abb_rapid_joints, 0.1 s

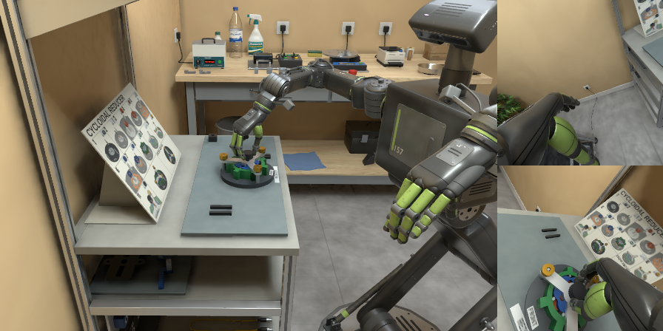R joints 76 88 -71 126 73 -64 34, 412 -339 93, -1 -1 -100, 99 15 -1, 25, tips 15 27 124, 25 67 125, 7 67 124, -10 43 56, -22 42 51. L joints 116 80 -72 129 -87 97 -130, 350 306 261, -1 0 -100, -100 -1 1, 96, tips 15 12 123, 21 -106 124, 4 -106 125, -13 -107 122, -28 -104 102. Torso joints 359. Base. Camera 781 691 618, -30 -83 -46, -94 34 1
T_ROB_R: MoveAbsJ [76.4,87.5,-71.2,126.3,72.9,-63.7,33.7], vmax, fine, tool0;
T_ROB_R: g_MoveTo 24.8;
T_ROB_R: Set_thumb [15.2,26.8,124.0];
T_ROB_R: Set_index [24.9,66.5,125.2];
T_ROB_R: Set_middle [6.6,66.7,124.5];
T_ROB_R: Set_ring [-10.4,42.6,55.7];
T_ROB_R: Set_little [-21.9,41.6,50.9];
T_ROB_L: MoveAbsJ [116.2,79.8,-72.2,129.4,-86.8,97.1,-130.0], vmax, fine, tool0;
T_ROB_L: g_MoveTo 96.0;
T_ROB_L: Set_thumb [15.1,12.0,123.1];
T_ROB_L: Set_index [21.1,-105.7,124.2];
T_ROB_L: Set_middle [4.0,-106.2,125.3];
T_ROB_L: Set_ring [-12.5,-106.9,121.5];
T_ROB_L: Set_little [-28.1,-104.4,102.2];
Set_torso [359.1];
Set_base [0.0,0.0,0.0];

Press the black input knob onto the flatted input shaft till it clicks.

T_ROB_R: MoveAbsJ [76.3,87.6,-71.3,126.4,72.8,-63.6,33.7], vmax, fine, tool0;
T_ROB_R: g_MoveTo 10.2;
T_ROB_R: Set_thumb [18.6,60.3,110.5];
T_ROB_R: Set_index [21.3,47.1,118.4];
T_ROB_R: Set_middle [5.8,51.3,118.2];
T_ROB_R: Set_ring [-10.6,42.8,55.3];
T_ROB_R: Set_little [-21.5,41.3,51.3];
Set_base [0.0,-0.1,0.0];
